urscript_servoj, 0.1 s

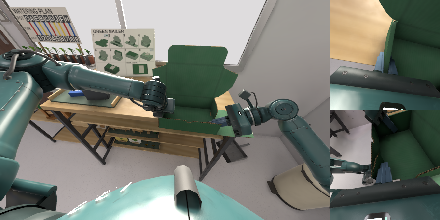R joints 27 45 -21 114 102 -77 132, 406 -119 35, 1 86 -51, 100 -2 0, 0. L joints 99 31 -103 120 -122 80 -86, 470 74 26, 57 -1 -82, -1 -100 0, 9. Torso joints 255. Base. Head 8 43. Camera 111 12 369, 72 10 -68, 14 -99 0
servoj([0.4733, 0.7805, -0.3644, 1.9880, 1.7814, -1.3389, 2.3019]) # right
rq_move(255) # right
servoj([1.7338, 0.5342, -1.7891, 2.1013, -2.1351, 1.3959, -1.4945]) # left
rq_move(234) # left
set_torso([0.255])
set_base([0.000, 0.000, 0.0000])
set_head([0.1409, 0.7499])

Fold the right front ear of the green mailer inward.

servoj([0.4720, 0.7833, -0.3606, 1.9839, 1.7874, -1.3423, 2.2953]) # right
rq_move(254) # right
servoj([1.7325, 0.5324, -1.7907, 2.1005, -2.1363, 1.3966, -1.4915]) # left
rq_move(255) # left
set_head([0.1385, 0.7483])
